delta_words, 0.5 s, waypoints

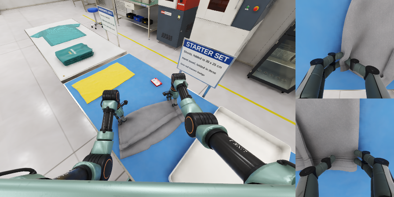R 180 682 507, -1 100 2, -30 -2 95, 45, tips 0 -32 146, 12 30 147, -12 30 147. L -177 679 355, 5 100 -5, 74 -7 -67, 2, tips 0 9 143, 12 -11 145, -12 -11 145. Base. Head 1 51. Camera 714, 0 78 62, 100 0 0

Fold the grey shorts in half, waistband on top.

R down 10 away 1 tipaway 0 open 1t500500500i500500500m500500500 L right 0 close 2t500484492i500513495m500513495 B500500500
